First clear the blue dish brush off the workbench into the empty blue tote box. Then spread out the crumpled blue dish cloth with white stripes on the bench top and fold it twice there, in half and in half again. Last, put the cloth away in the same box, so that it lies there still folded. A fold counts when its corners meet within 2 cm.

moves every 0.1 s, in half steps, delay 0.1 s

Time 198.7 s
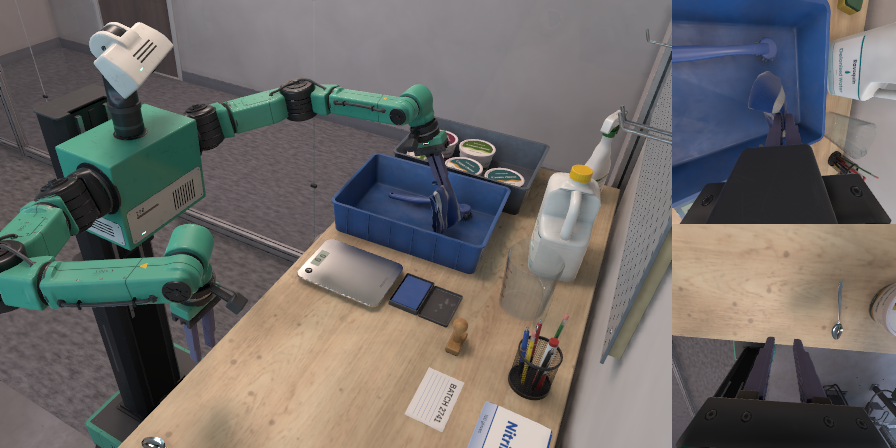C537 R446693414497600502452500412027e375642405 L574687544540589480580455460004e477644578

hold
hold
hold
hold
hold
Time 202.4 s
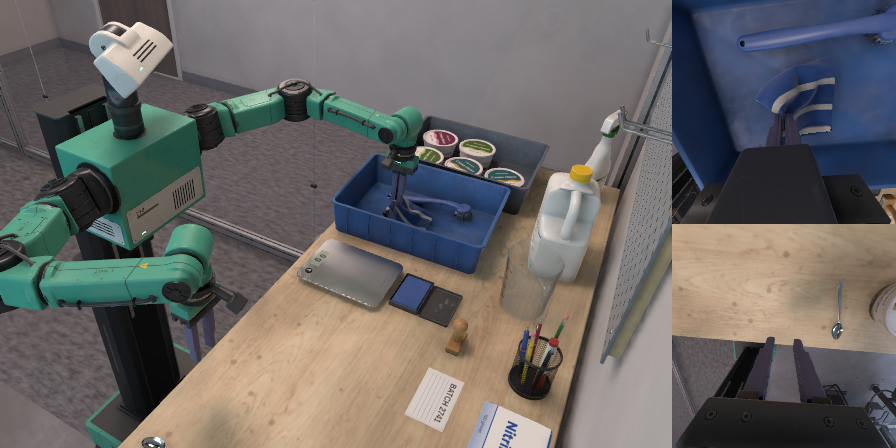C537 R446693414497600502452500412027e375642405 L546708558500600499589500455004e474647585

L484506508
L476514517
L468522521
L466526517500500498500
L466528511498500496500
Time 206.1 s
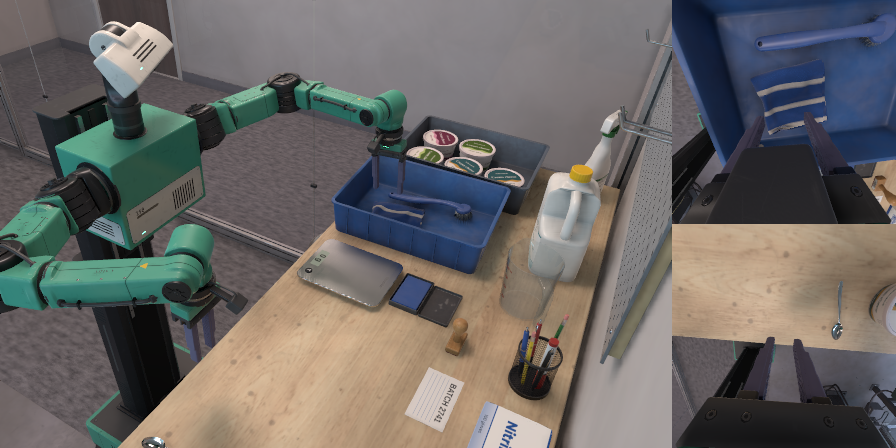C537 R446693414497600502452500412027e375642405 L541697560506600496589493455067e467647595

L524466493
L510482496500500498500
hold
hold
hold
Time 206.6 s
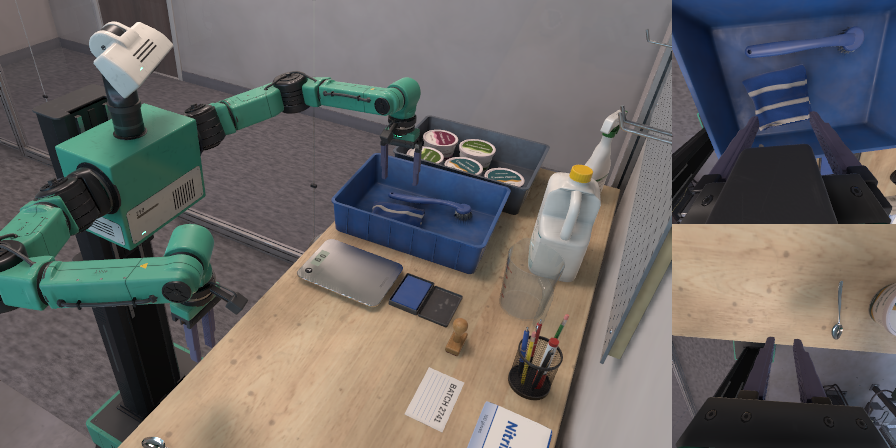C537 R446693414497600502452500412027e375642405 L546690558506600497589493455075e472643587

hold
hold
L482500502
L466500509
L442498519
L419498526
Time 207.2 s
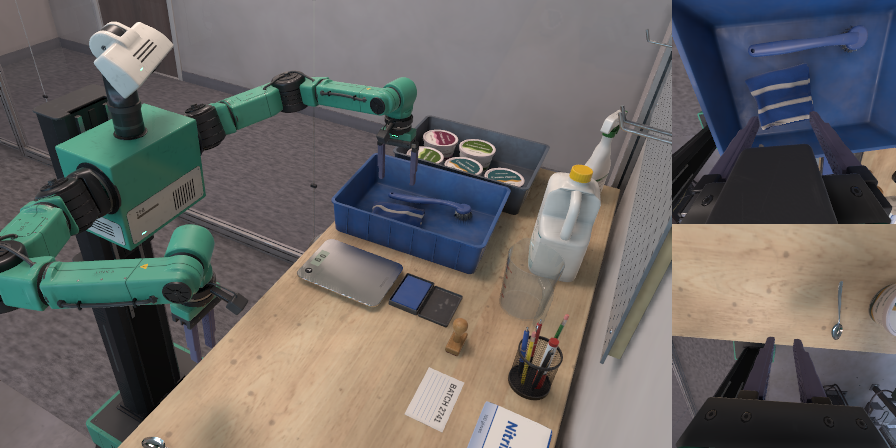C537 R446693414496600502452500412027e375642405 L543690559507600497589493455075e470644591

L409500528
L411500526
L432500517
L458500511
L478502504
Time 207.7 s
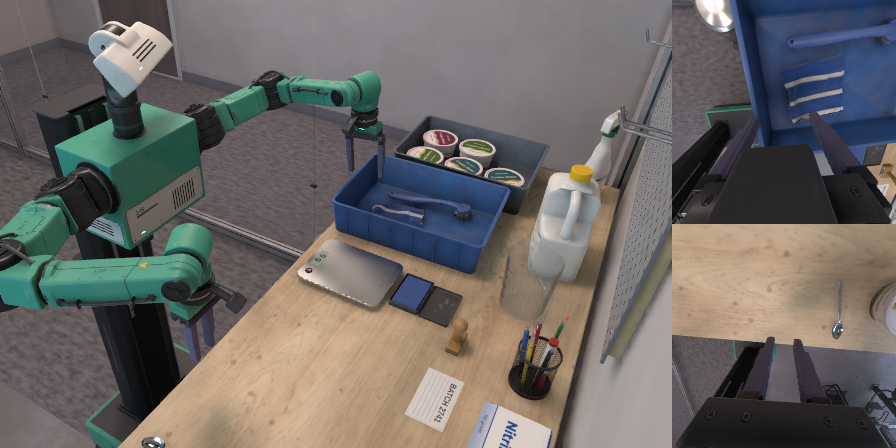C537 R446693415497600502452500412027e375642405 L524690566508600497589492456075e456651605

hold
hold
hold
hold
hold
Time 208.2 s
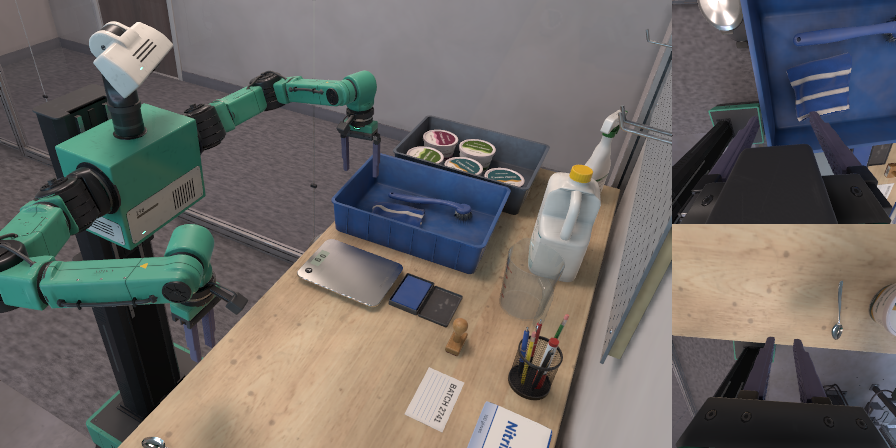C537 R446693414497600502452500412027e375642405 L521690567506600497589493455075e454652606

hold
hold
hold
hold
hold
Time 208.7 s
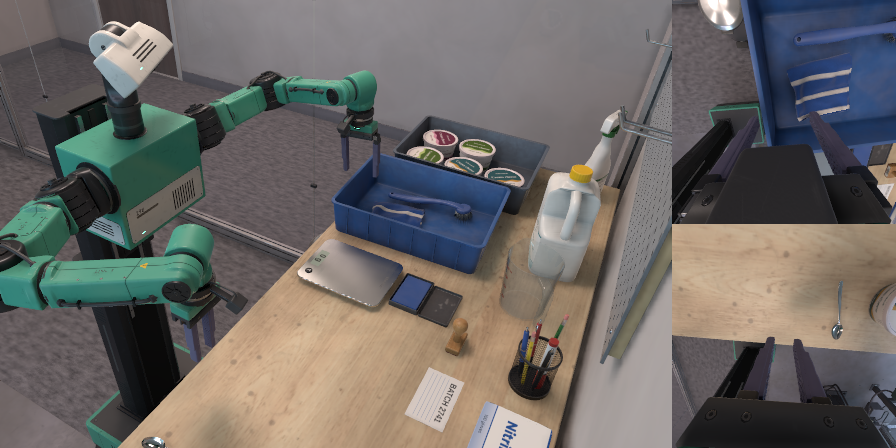C537 R446693414497600502452500412027e375642405 L521690567506600497589493455075e454652606

hold
L496500498
done
